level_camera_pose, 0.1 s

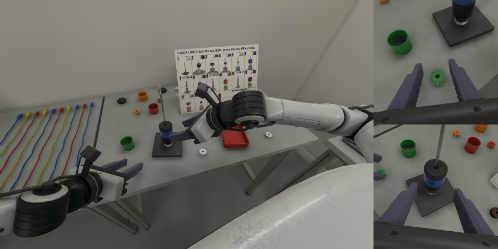R -25 371 331, -59 71 39, 56 0 83, 70. L -189 448 242, 18 71 68, 97 0 -25, 50. Base. Head -25 46. Camera 494, 0 72 70, 100 0 0
R494593333441571539556500583070 L453612311518571568597500475050 B500500500 E500500

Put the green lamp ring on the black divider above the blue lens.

R500597332439571537552500586070 L453616310518571568597500475050
